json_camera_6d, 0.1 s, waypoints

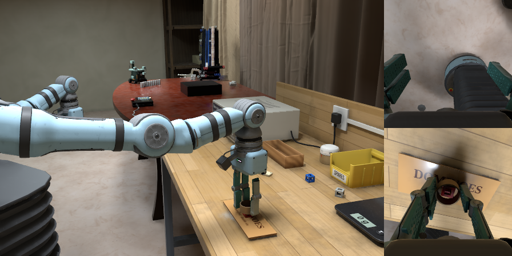R 140 188 834, 4 96 28, 48 22 -85, 38. L -439 68 1253, 3 96 27, 85 12 -51, 120. Camera 1211, -3 -96 -27
{"right": {"position": [0.140, 0.188, 0.834], "rotation": [0.876, -0.170, 0.451, 0.480, 0.224, -0.848], "gripper": 0.038}, "left": {"position": [-0.439, 0.068, 1.253], "rotation": [0.521, -0.244, 0.818, 0.853, 0.118, -0.508], "gripper": 0.120}}

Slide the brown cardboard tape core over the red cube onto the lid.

{"right": {"position": [0.140, 0.192, 0.835], "rotation": [0.876, -0.170, 0.451, 0.480, 0.225, -0.848], "gripper": 0.035}, "left": {"position": [-0.439, 0.071, 1.255], "rotation": [0.521, -0.244, 0.818, 0.853, 0.119, -0.508], "gripper": 0.120}}
